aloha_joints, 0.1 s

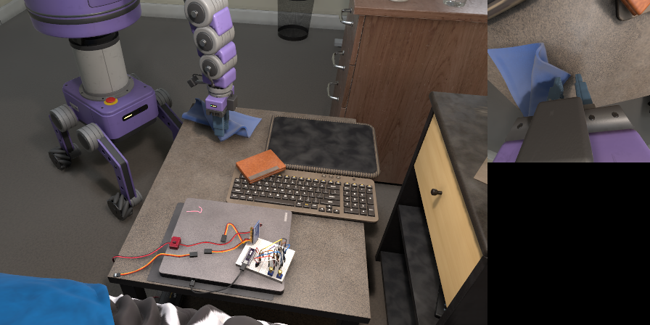R joints 7 33 -6 14 -6 8 -11, 567 23 468, 0 0 -100, 38 -93 0, 27. Torso joints 19. Camera 1220 -639 1153, -49 57 -66, 76 65 0
[0.118, 0.579, -0.112, 0.251, -0.103, 0.133, -0.190, 0.28, 0.019]

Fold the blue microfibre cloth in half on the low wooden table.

[0.130, 0.598, -0.115, 0.237, -0.140, 0.134, -0.235, 0.28, 0.019]
